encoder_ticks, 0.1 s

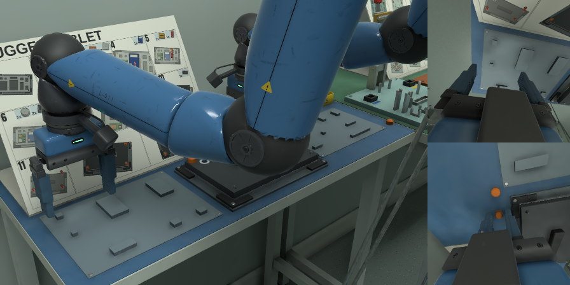R joints -14 20 69 0 -89 104, 543 -101 23, 0 0 -100, -100 0 0, 29. L joints 19 7 95 0 -102 -20, 457 349 67, 0 0 -100, -1 -100 0, 94. Torso joints 751. Base. Camera -173 591 487, 69 -57 -45, -64 -77 0
1889,2277,2836,2046,1034,3232,29,2269,2128,3131,2046,885,1823,94,751,0,0,2048

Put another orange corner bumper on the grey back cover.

1889,2278,2820,2046,1049,3232,29,2269,2128,3131,2046,885,1823,94,751,0,0,2048
